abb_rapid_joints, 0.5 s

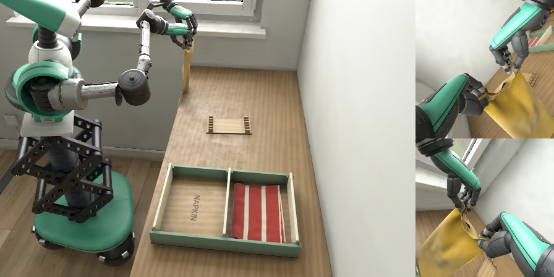R joints 101 17 -72 96 41 -83 63, 585 70 304, 34 7 -94, 92 18 35, 0, tips 16 36 124, 22 49 125, 5 47 125, -13 47 122, -27 49 110. L joints 136 54 -119 89 -47 37 153, 623 172 303, 24 -26 -94, -65 68 -35, 0, tips 16 -48 121, 22 -58 126, 3 -55 125, -13 -50 121, -28 -52 109. Torso joints 212. Base. Camera 341 -1290 975, 19 73 -66, 97 -24 0
T_ROB_R: MoveAbsJ [101.1,16.9,-71.6,96.4,41.4,-83.4,63.1], vmax, fine, tool0;
T_ROB_R: g_MoveTo 0.0;
T_ROB_R: Set_thumb [16.4,35.5,123.6];
T_ROB_R: Set_index [21.8,49.3,125.4];
T_ROB_R: Set_middle [5.0,46.6,125.1];
T_ROB_R: Set_ring [-12.6,46.9,121.5];
T_ROB_R: Set_little [-27.2,49.0,109.6];
T_ROB_L: MoveAbsJ [135.8,53.9,-119.4,89.1,-46.6,37.2,152.5], vmax, fine, tool0;
T_ROB_L: g_MoveTo 0.0;
T_ROB_L: Set_thumb [16.2,-48.0,120.5];
T_ROB_L: Set_index [21.5,-58.2,125.8];
T_ROB_L: Set_middle [2.8,-55.3,125.2];
T_ROB_L: Set_ring [-12.6,-49.5,121.5];
T_ROB_L: Set_little [-27.6,-51.8,109.2];
Set_torso [211.5];
Set_base [0.0,0.0,0.0];

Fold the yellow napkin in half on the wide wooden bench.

T_ROB_R: MoveAbsJ [99.7,17.2,-71.3,89.6,41.2,-77.7,58.1], vmax, fine, tool0;
T_ROB_R: Set_thumb [21.1,74.1,102.8];
T_ROB_R: Set_index [17.7,25.4,113.0];
T_ROB_R: Set_middle [5.0,35.7,118.5];
T_ROB_R: Set_little [-27.1,48.9,109.6];
T_ROB_L: MoveAbsJ [129.6,45.7,-116.3,77.8,-43.4,38.2,148.7], vmax, fine, tool0;
T_ROB_L: Set_thumb [20.1,-75.2,103.8];
T_ROB_L: Set_index [19.4,-34.4,114.9];
T_ROB_L: Set_middle [4.7,-43.9,119.6];
Set_base [-0.1,0.0,0.0];
